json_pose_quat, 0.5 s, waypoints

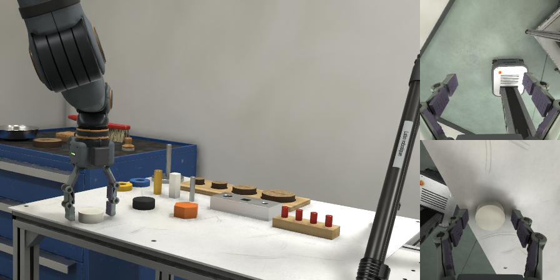R 421 -352 19, 0 0 -100, 42 -91 0, 75. L 532 216 163, 0 0 -100, 0 -100 0, 106. Camera -722 -364 326, 97 -19 -13, -19 -98 5
{"right": {"position": [0.421, -0.352, 0.019], "rotation": [0.001, -0.976, -0.216, -0.001], "gripper": 0.075}, "left": {"position": [0.532, 0.216, 0.163], "rotation": [0.001, -1.000, 0.001, 0.001], "gripper": 0.106}}

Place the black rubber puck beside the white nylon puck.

{"right": {"position": [0.425, -0.354, 0.054], "rotation": [0.001, -0.976, -0.216, -0.002], "gripper": 0.077}, "left": {"position": [0.532, 0.217, 0.163], "rotation": [0.001, -1.000, 0.001, 0.000]}}
